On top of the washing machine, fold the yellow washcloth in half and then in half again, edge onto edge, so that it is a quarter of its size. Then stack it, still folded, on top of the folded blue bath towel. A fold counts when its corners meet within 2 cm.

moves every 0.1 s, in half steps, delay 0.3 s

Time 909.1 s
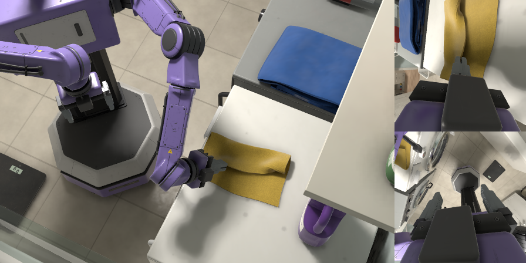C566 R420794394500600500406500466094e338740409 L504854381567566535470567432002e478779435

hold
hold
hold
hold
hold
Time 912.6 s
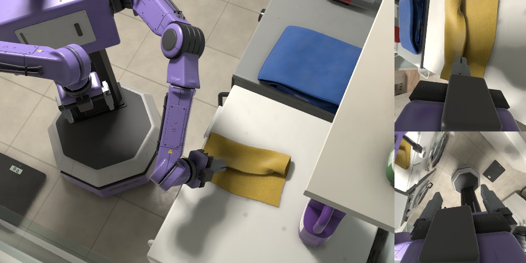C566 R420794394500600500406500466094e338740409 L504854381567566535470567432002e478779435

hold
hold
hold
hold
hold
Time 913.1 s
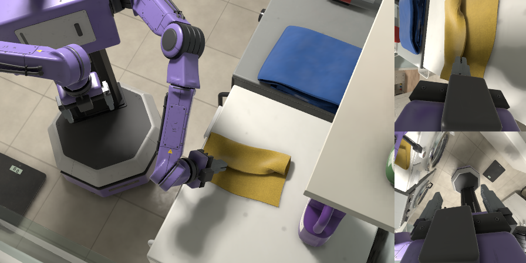C566 R420794394500600500406500466094e338740409 L504854381567565535470567432002e478779435

hold
hold
hold
hold
hold
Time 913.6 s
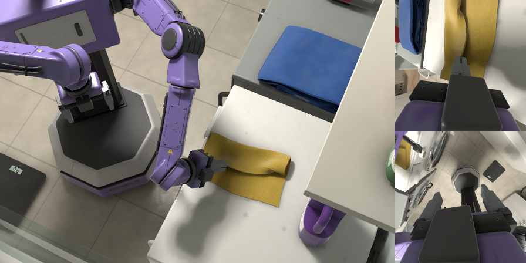C566 R420794394500600500406500466094e338740409 L504854381567566535470567432002e478779435

hold
hold
hold
hold
hold
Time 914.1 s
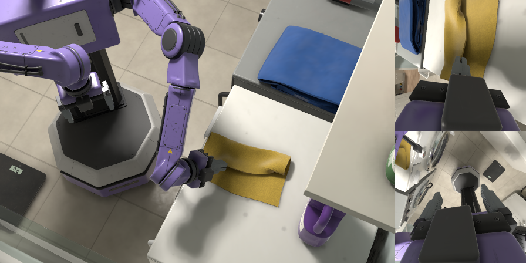C566 R420794394500600500406500466094e338740409 L504854381567566535470567432002e478779435

hold
hold
hold
hold
hold
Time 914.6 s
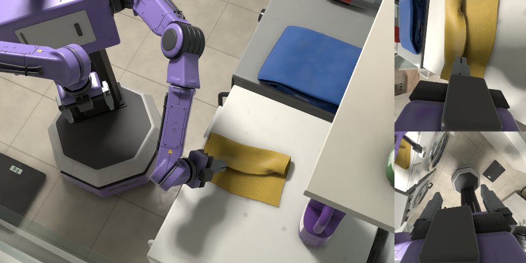C566 R420794394500600500406500466094e338740409 L504854381567566535470567432002e478779435

hold
hold
hold
hold
hold
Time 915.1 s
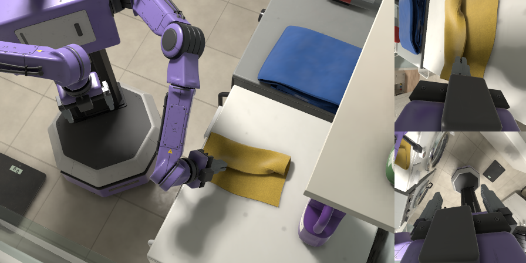C566 R420794394500600500406500466094e338740409 L504854381567566535470567432002e478779435

hold
hold
hold
hold
hold
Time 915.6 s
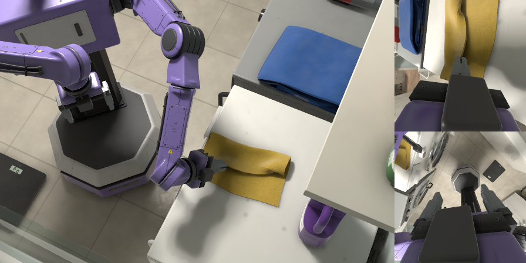C566 R420794394500600500406500466094e338740409 L504854381567566535470567432002e478779435

hold
hold
hold
hold
hold
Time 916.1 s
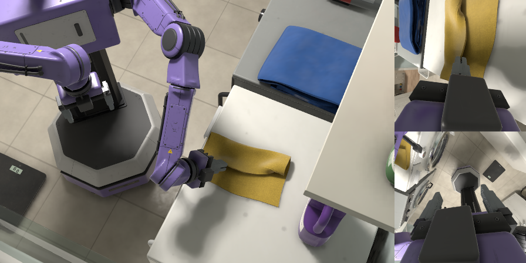C566 R420794394500600500406500466094e338740409 L504854381567566535470567432002e478779435

hold
hold
hold
hold
hold
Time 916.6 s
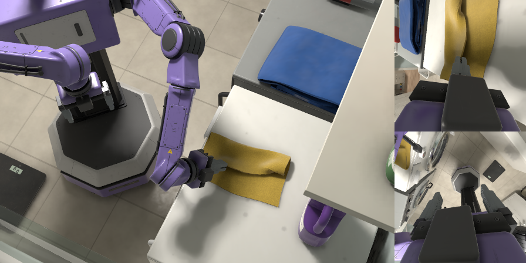C566 R420794394500600500406500466094e338740409 L504854381567565535470567432002e478779435

hold
hold
hold
hold
hold
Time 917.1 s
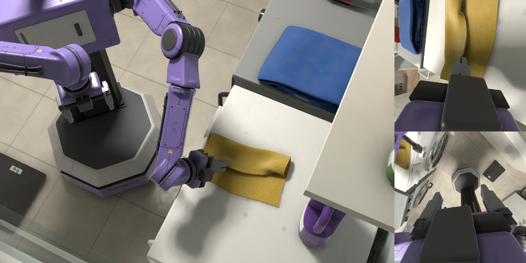C566 R420794394500600500406500466094e338740409 L504854381567566535470567432002e478779435

hold
hold
hold
hold
hold
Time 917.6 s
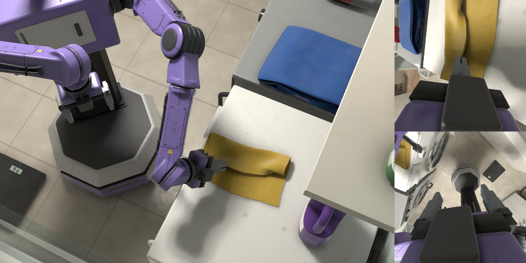C566 R420794394500600500406500466094e338740409 L504854381567566535470567432002e478779435

hold
hold
hold
hold
hold
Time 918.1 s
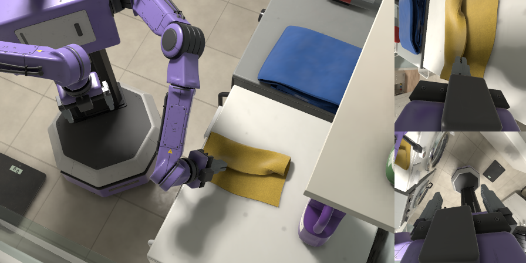C566 R420794394500600500406500466094e338740409 L504854381567566535470567432002e478779435

hold
hold
hold
hold
hold
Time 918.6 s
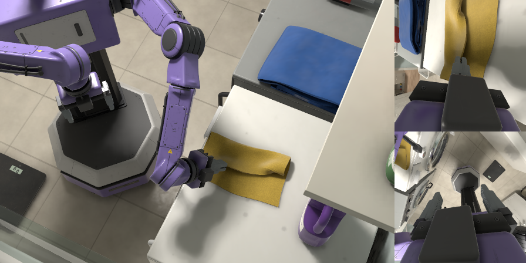C566 R420794394500600500406500466094e338740409 L504854381567566535470567432002e478779435

hold
hold
hold
hold
hold
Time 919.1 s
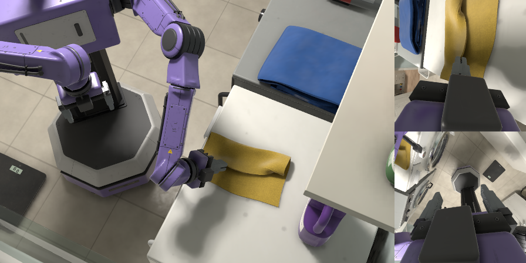C566 R420794394500600500406500466094e338740409 L504854381567565535470567432002e478779435

hold
hold
hold
hold
hold
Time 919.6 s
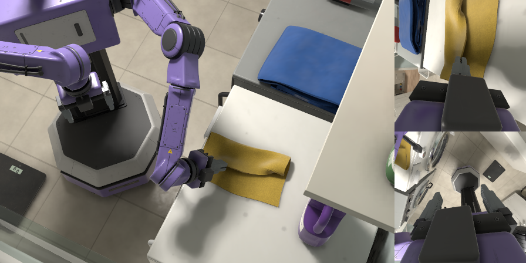C566 R420794394500600500406500466094e338740409 L504854381567566535470567432002e478779435

hold
hold
hold
hold
hold
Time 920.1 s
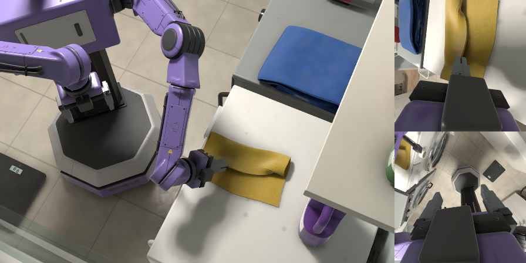C566 R420794394500600500406500466094e338740409 L504854381567566535470567432002e478779435

hold
hold
hold
hold
hold
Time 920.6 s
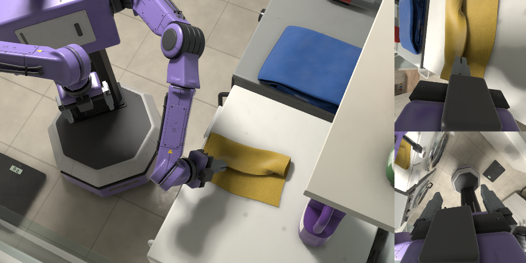C566 R420794394500600500406500466094e338740409 L504854381567566535470567432002e478779435

hold
hold
hold
hold
hold
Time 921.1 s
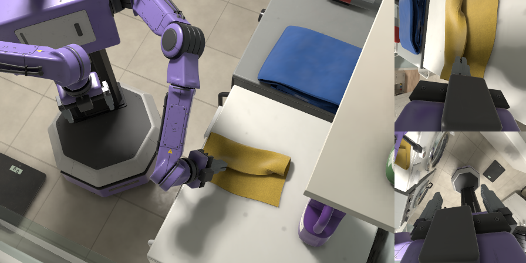C566 R420794394500600500406500466094e338740409 L504854381567566535470567432002e478779435

hold
L494504490500500498500
L486508480498498496500
L482512474e476526480
L480512474498500496500e478526482
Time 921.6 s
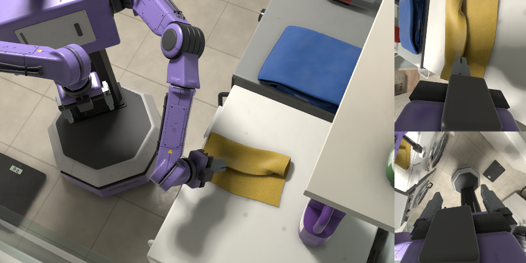C566 R420794394500600500406500466094e338740409 L504854381567565535470567432002e478780435

L484512476
L486510478
L490508486
L494504492
hold
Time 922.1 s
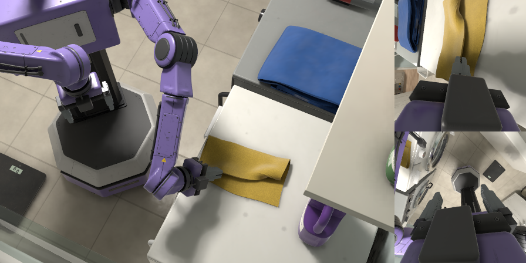C566 R420794394500600500406500466094e338741409 L501857376568564536473567431002e473785431

hold
hold
hold
hold
L500500498
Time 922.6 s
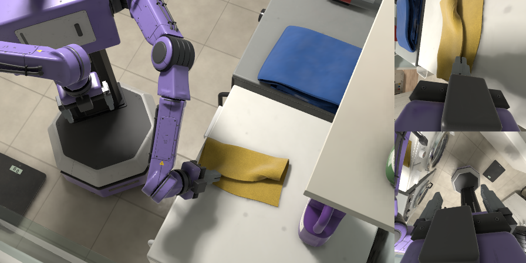C566 R420794394500600500406500466094e338741409 L500858375568564535472567431002e472786430

hold
hold
hold
L500498500
hold
hold
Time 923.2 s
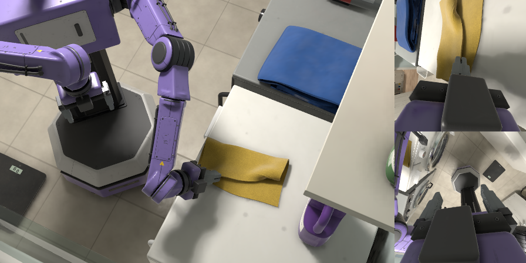C566 R420794394500600500406500466094e338741409 L500858374568564535472567431002e472786430

hold
L500500500
hold
hold
hold
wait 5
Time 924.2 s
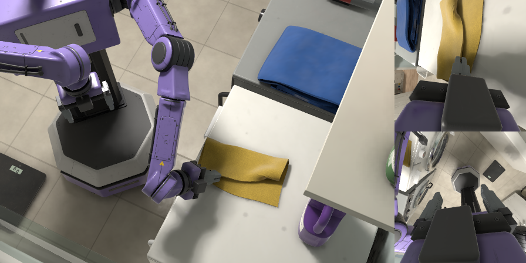C566 R420794394500600500406500466094e338741409 L500857374568564535473567431002e471786430

hold
hold
hold
hold
hold
hold
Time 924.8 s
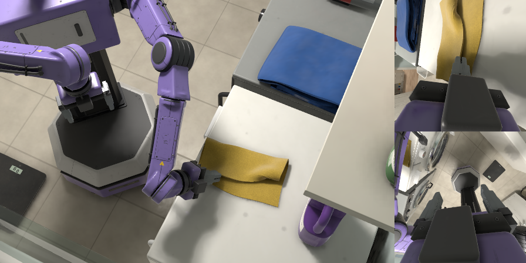C566 R420794394500600500406500466094e338741409 L500857374568564535472567431002e471786430

hold
hold
hold
hold
hold
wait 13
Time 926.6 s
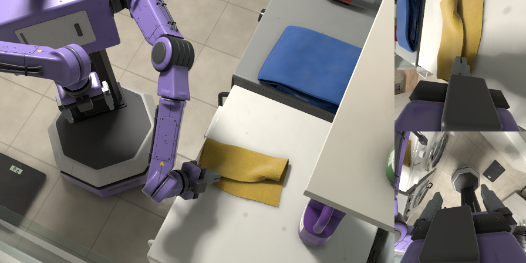C566 R420794394500600500406500466094e338741409 L500857374568564535472567431002e471786430

hold
hold
hold
hold
hold
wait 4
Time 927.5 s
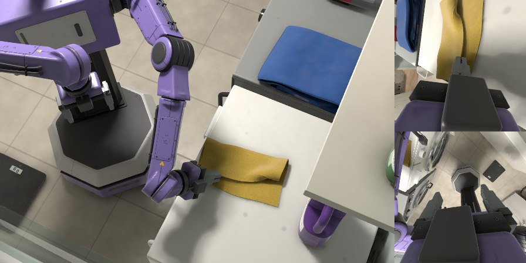C566 R420794394500600500406500466094e338741409 L500857374568564535472567431002e471786430

hold
hold
hold
hold
hold
hold
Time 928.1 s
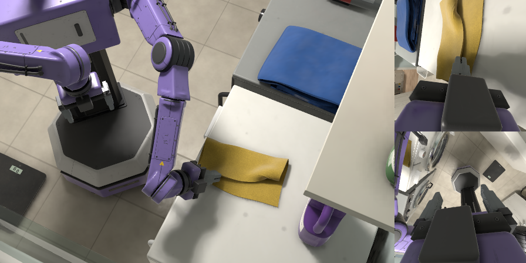C566 R420794394500600500406500466094e338741409 L500857374568564535472567431002e471786430

hold
hold
hold
hold
hold
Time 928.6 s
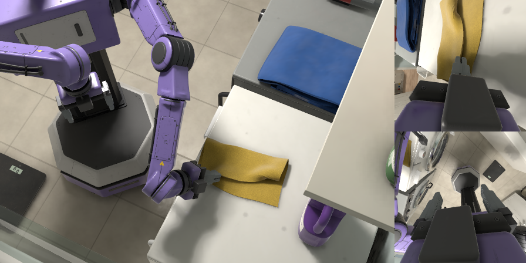C566 R420794394500600500406500466094e338741409 L500857374568564535472567431002e471786430

hold
hold
hold
hold
hold
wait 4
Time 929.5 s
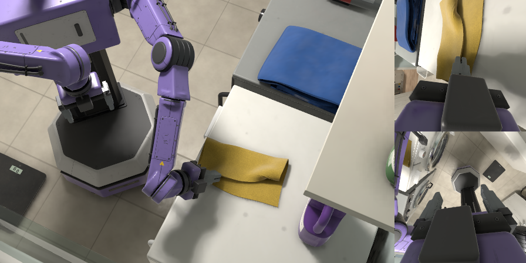C566 R420794394500600500406500466094e338741409 L500857374568564535472567431002e472786430

hold
hold
hold
hold
hold
hold
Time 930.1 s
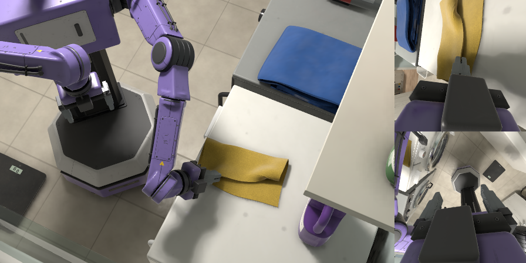C566 R420794394500600500406500466094e338741409 L500857374568564535472567431002e472786430

hold
hold
hold
hold
hold
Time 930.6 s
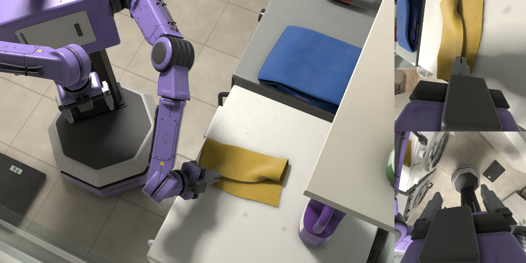C566 R420794394500600500406500466094e338741409 L500857374568564535472567431002e472786430

hold
hold
hold
hold
hold
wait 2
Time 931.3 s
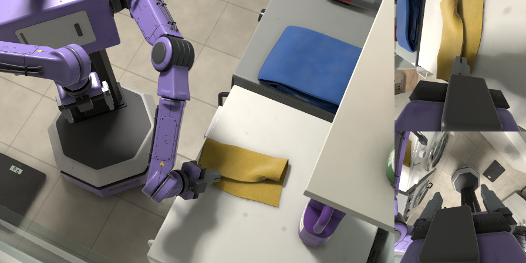C566 R420794394500600500406500466094e338741409 L500857374568564535472567431002e472786430

hold
hold
hold
hold
hold
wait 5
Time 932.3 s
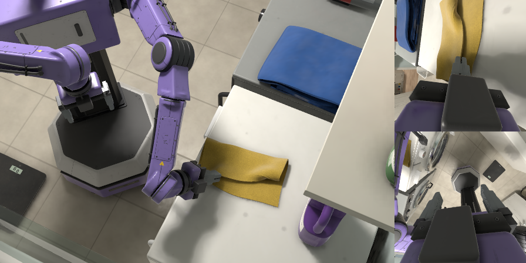C566 R420794394500600500406500466094e338741409 L500857374568564535472567431002e472786430

hold
hold
hold
hold
hold
